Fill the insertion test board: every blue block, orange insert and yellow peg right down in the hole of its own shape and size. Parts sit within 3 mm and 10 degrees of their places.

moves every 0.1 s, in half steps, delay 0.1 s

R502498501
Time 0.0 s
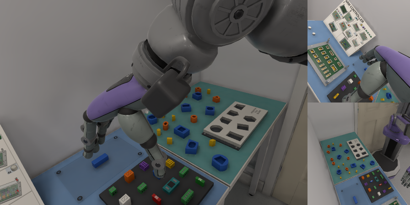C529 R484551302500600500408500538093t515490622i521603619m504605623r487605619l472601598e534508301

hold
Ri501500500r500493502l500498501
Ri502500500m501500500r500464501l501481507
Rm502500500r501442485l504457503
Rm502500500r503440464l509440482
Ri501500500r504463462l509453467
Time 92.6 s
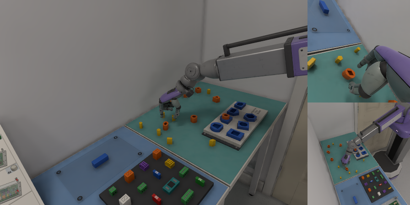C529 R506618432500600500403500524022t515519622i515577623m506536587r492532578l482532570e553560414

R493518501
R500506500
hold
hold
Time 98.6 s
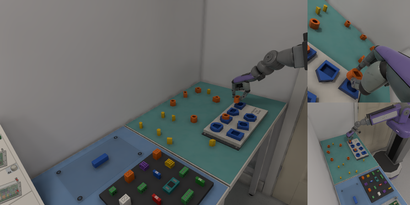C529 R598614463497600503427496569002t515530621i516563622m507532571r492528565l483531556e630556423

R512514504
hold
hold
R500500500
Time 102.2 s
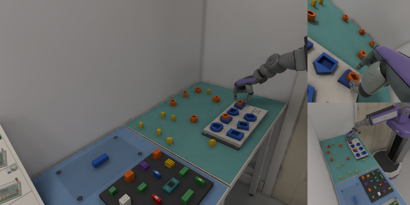C529 R599616464498600503431496572017t515520622i516574623m507532577r492529570l483530561e629558423

R410492524500510500500r499502506l500501505
R397492527500512500500i500501500m500501503r500501504l500502507
R394494528498514499500i500501500m499501503r500501503l500501506
R396496529498514499500m499501503l500501502
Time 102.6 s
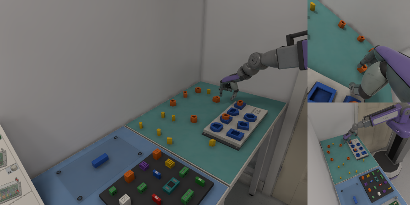C529 R579615469499600502436498577022t515518622i515577623m507534582r491531577l482532568e611557428

R394498530500514500500m500501503r500500501l500501502
R394500528500514500500m500501503
R394498528500516500500m500501503
R397498527499516502500m500501502
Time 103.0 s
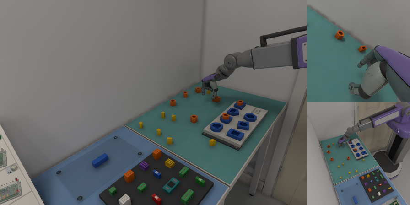C529 R561615474500600501443499582023t515518622i515577623m506535585r491531578l482532570e595557432

R397498527499514502500m500501501l500500501
R397496527500514500500
R396494529500514500500
R394498528500512500500
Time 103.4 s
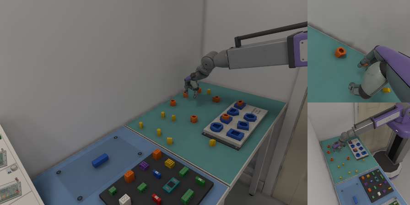C529 R537615480500600500453500588023t515518622i515577623m506536587r491531579l482532570e569558439

R402504527499510502500
R419512524501508503500
R451520513502506501500
R475526505500504500500
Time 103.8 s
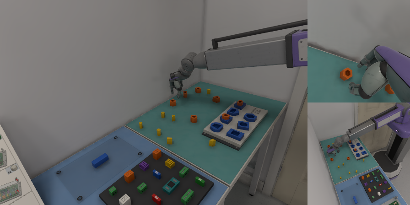C529 R521617485500600500458500591023t515518622i515577623m506536587r491531579l482532570e554559443

R492516498
R500506500
hold
hold
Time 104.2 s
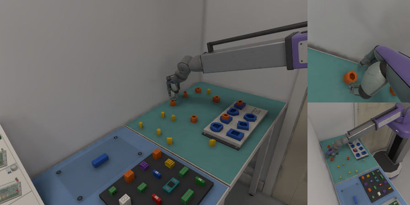C529 R519620485500600500460500591023t515518622i515577623m506536587r491531579l482532570e550563444

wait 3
R503496499
hold
R503496499
hold
hold
R504514502502502501500t501503500i500496500
R503530504t500502500i500497500r500500499
R503536504499502502500t501508499i501491500m500500498r500500497l500500499
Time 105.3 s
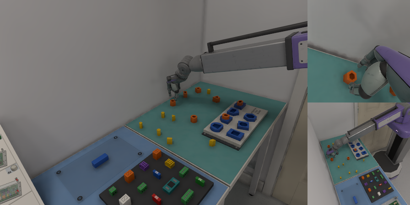C529 R519621485500600500460500592022t515519622i515576623m506536587r491531579l482532570e550563444

R502526501t500501500i500499500m500501500r500500499l500500501
R503514499t500503500i500496500m499500500l500500501
Rt499498501i499503500m500500501
Rt500499501
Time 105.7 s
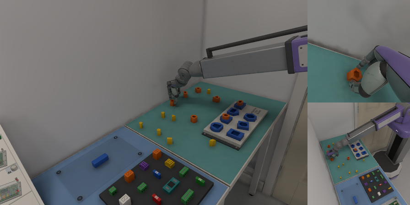C529 R519627486499600500461500592016t515523621i515571623m506536586r491531578l482532570e550569445

hold
Ri500501500
Rt500504500i500496500
Rt500506500i500495500
Rt500506500i500494500
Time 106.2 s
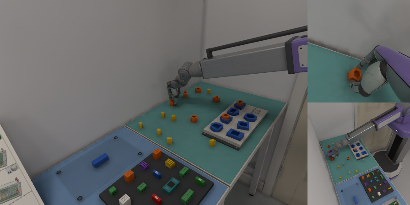C529 R519627486499600500461500592013t515525622i515570623m506536587r491531578l482532570e550569445

Rt500505500i501494500
Rt500504499
Rt501511496i502488498m500499497r500499497l501500498
Rt502519493i502481496m500498496r500499496l502499496
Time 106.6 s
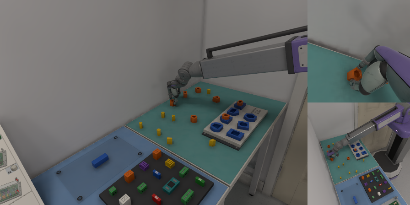C529 R519627486500600500461500592010t515527622i516568623m507536586r492531578l482532570e550569445

Rt502520493i503479495m500498496r500499496
R502492501t502521493i503479495m500498496r500499496l502499496
R502482501i503479495m500498496r500499496l501499496
R502472501m500499496r500499496l501499496
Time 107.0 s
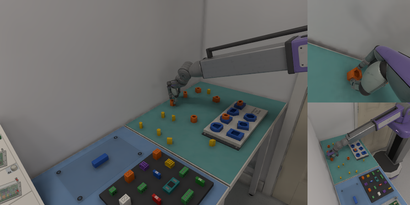C529 R519626486499600500461500592008t515527622i516567623m507534581r492530574l483531565e550569445

R502464501m500499496r500499496l501499496
R501468503m500499496r500499496l501500497
R499480502m500499496r500499496
Rm500499496r500499496l500501498
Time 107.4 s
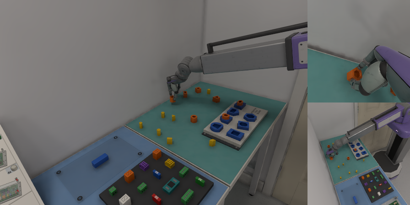C529 R519621486499600500461500592007t515527622i515566623m507532576r492529569l484530560e550563445

hold
Rm500500497r500500496l500501499
R505494498
R509480496500494500500
R520466487500488500500m500500497r500501497l500500499
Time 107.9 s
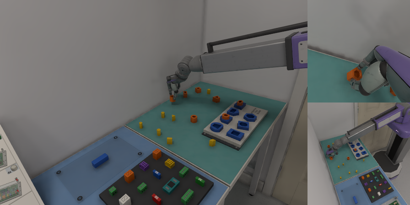C529 R519620486500600500460500592007t515527622i515566623m507532572r492528566l483531557e550563445

R547466472502476501500
R576476455502466501500
R596486443500458500500
R603490437500454500500
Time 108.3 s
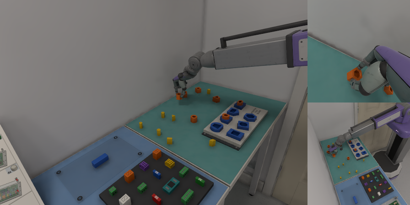C529 R530615480500600501444499583007t515527622i515566623m507532570r492529564l483531556e561558441

R606496439499450502500
R606500441499446502500
R606500441498444499500
R608498440498442499500
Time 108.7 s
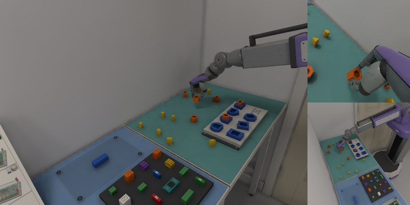C529 R550614468499600501419498559007t515527622i515566623m507532570r492529564l483531556e586557435

R608498436497442501500
R606498435497442501500
R606498432497442501500
R604498431498444499500
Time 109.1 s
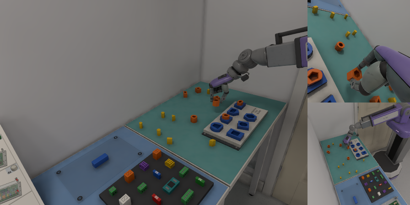C529 R573614454498600501402498518007t515527622i515566623m507532570r492529564l483531556e613556430

R606502432498448499500
R606504436498450499500
R598502442496456498500
R585500451496464498500
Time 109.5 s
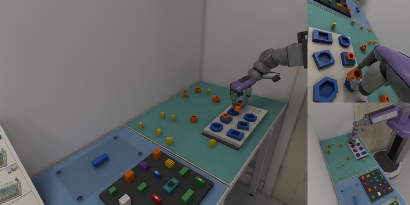C529 R593614441497600501401498485007t515527622i515566623m507532570r492529564l483531556e629555426

R557510466496476498500
R533520483498486499500
R514518494
hold
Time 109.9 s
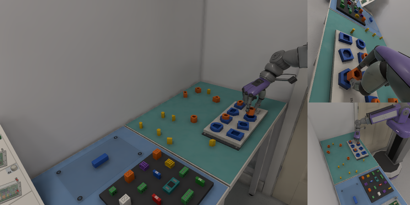C529 R601617436497600500404497473007t515527622i515566623m507532570r492529564l483531556e635557424

R501500498499498497500
hold
hold
R498502499
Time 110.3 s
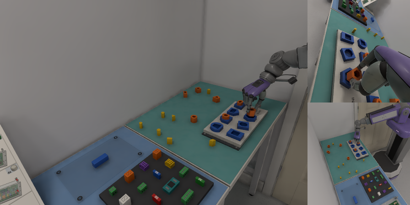C529 R601617436498600500404498472007t515527622i515566623m507532570r492529564l483531556e635557425

R497506496
R499510497
R500512500
R500512500
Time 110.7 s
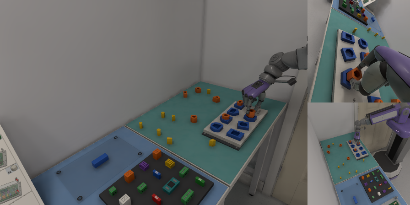C529 R601619436499600499404498472007t515527622i515566623m507532570r492529564l483531556e634558424

R501514498
R501514498
R500514500
R500508500
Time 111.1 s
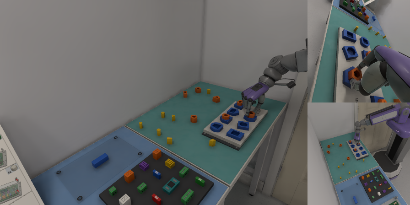C529 R601622436499600499404498472007t515527622i515566623m507532570r492529564l483531556e634562425

hold
hold
R500504500t501511497i501490498
R500506500t501500500i500501500r500499500
Rt500499500r500500499
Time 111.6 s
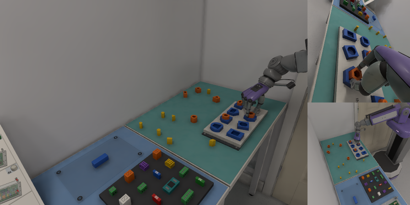C529 R601622436499600500404499472008t515527622i515567623m507532570r492529564l483531556e634562425

R501504498r500501500
R501502498t500498500i500499500r500501500
R500496500i500501500
R499480502t500494500i500505500m500500501l500500501
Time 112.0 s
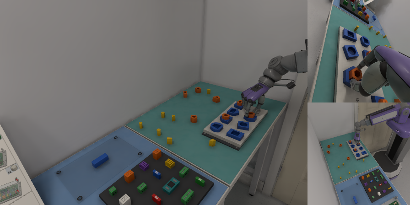C529 R601622436499600500404499472010t515526622i515569623m507532569r493529564l483531556e634561425

R497464510t500491500i500508500m500502506r499500507l500501505
R484466541500498500500t500494500m500501507r499501506l500500505
R471478577500496500500t500498501i500503500m500502511r499500504l500500507
R460490598500494500500m500501506r500501503l500499507
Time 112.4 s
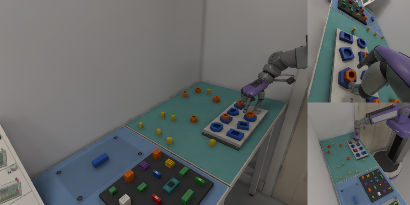C529 R600617439499600500404499472021t515518622i515576623m507533574r492529569l483531560e633558427

R456494606500494500500t500501500r500501503l500501508
R454498609500494500500m500501503r500501503
R456502610500494500500r500501503l500502504
R456502610502494501500m499501503r500501503
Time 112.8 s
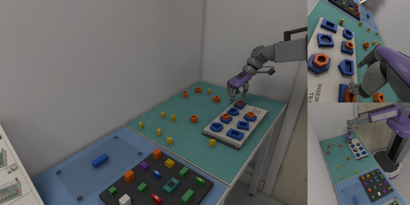C529 R591616459499600499405499468021t515519622i515576623m507534581r492531574l482531568e624558449

R456500610503494499500m499501503l500501502
R460502603503496499500m500501503
R466508586502496501500m500501503
R479520556
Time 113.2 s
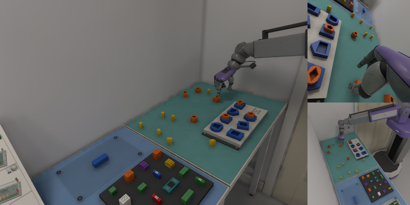C529 R582616481500600499407500464022t515519622i515576623m506535585r492532577l482532570e615559472

R489526530502498501500
R499520511
R501506503
hold
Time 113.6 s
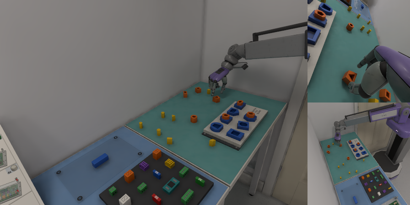C529 R579621490500600499407500462022t515519622i515576623m506536587r492532577l482532570e612563480

hold
hold
R501514498t500501500i500496500
R501528498
R501532498t500503500
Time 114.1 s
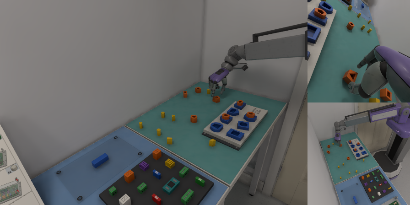C529 R579624489500600499407500462020t515519622i515573623m506536587r492532577l482532570e612566480

R501524498t500503500
R501514498
hold
hold
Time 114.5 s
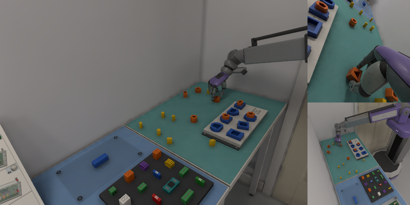C529 R579627489500600499407500462017t515522622i515572623m506536587r492532577l482532570e612569480

hold
Rt500503500i500492499
Rt500504500i501490499
Rt500504500i501493499
Rt499500500i500502500
Rt500507498i500497499m500500499r500499499l501500500
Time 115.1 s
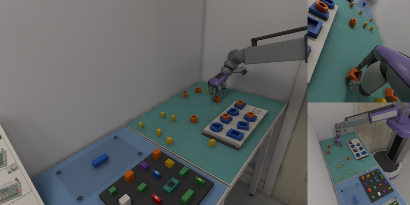C529 R579627489500600500407500462012t515524622i516566623m506536587r492532577l482532570e612569480

Rt501513496i501489498m500498496r500499496l501499497
Rt502517494i502483496l502499496
Rt502516495m500498496r500499496
R501494498i503483496m500498496r500499496l502500496
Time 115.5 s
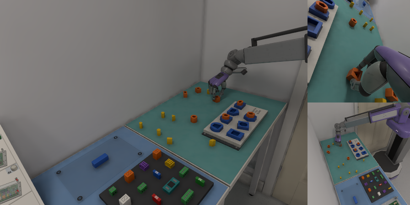C529 R579627489500600500407500462008t515527621i515565622m506535584r492531575l482531567e612569480

R500484500t501516495i503482495m500498496r500499496l501499496
R500472500m500499496r500499496l501499496
R502464501t501517494m501499496r500499496l501500496
R502470501m501499496r500499496l501500497
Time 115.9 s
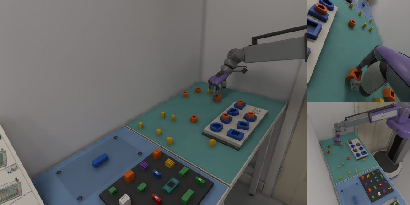C529 R579624490500600500407500462007t515527621i516565622m506533579r492530570l483530562e612565480

R502482501m500499496r500499496l501500497
Rt502517495m500499496r500499496l500500498
hold
Rm500500497r499500497l500501499
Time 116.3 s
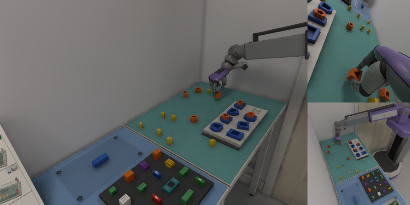C529 R579621490500600500407500462006t515527621i516565622m507532574r492529566l483530558e612563480

hold
hold
R500484496500512500500m500501498r500500498
R499468488500524500500
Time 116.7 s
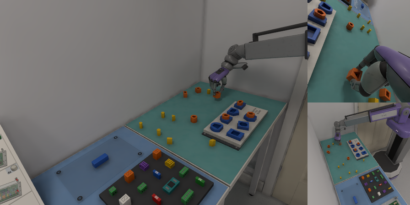C529 R579621490500600500407500463007t515526621i516564622m507532571r492529564l482531557e612563480

R495460470502538501500
R492464453502550501500
R488474443500560500500
R486488439500562500500
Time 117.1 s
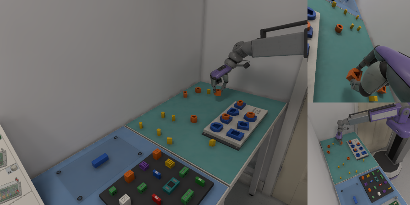C529 R578613482500600500400500497007t515526621i516564622m507533570r492529564l482531557e614556463

R484498438500562500500
R483500440502564501500
R481498444502564501500
R482496446501562503500
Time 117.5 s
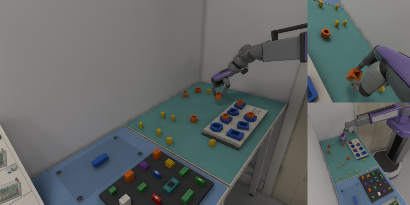C529 R575613472500600500406500535007t515526621i516564622m507533570r492529564l482531557e613556446

R484496447501562503500
R487498446500564500500
R487498446500564500500t503518495
R486496444500564500500
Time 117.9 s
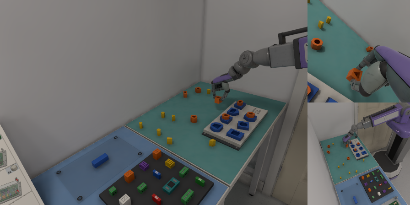C529 R572613461499600500430499572007t515526621i516564622m507533570r492529564l482531557e608555425

R484496447500564500500
R482498451501564498500
R481500453503564499500
R482500451503566499500
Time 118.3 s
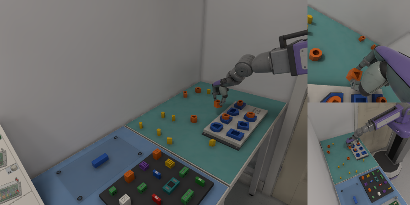C529 R569613450499600501467499594007t515527622i516564622m507533570r492529564l482531557e599554409

R485500450500566500500
R486502448500566500500
R485502445501566498500
R484500443501566498500
